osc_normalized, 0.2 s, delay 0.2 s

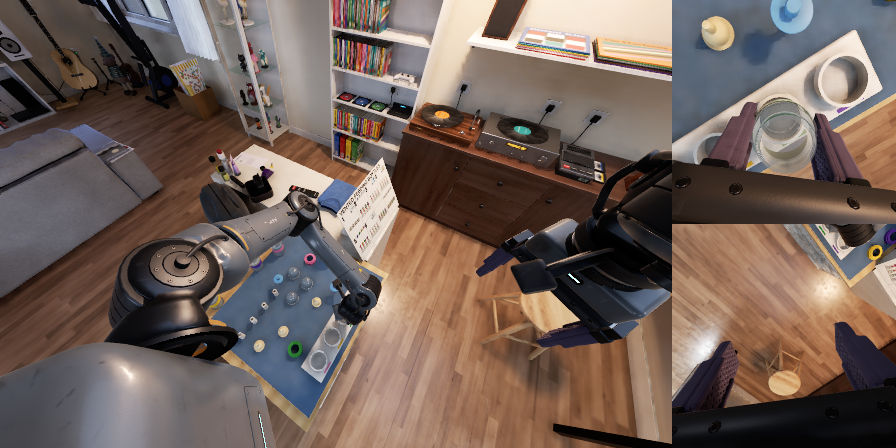R 461 47 1424, 0 0 -100, 0 100 0, 94. L 317 263 869, 4 26 -96, 99 -16 0, 52. Base. Camera 191 66 1739, 25 53 -81, 91 -42 0

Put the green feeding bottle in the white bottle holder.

[0.000, 0.000, 0.000, 0.000, 0.000, 0.000, -1.00, -0.006, -0.012, -0.020, 0.035, -0.014, 0.002, 0.06, 0.000, 0.000, 0.000]
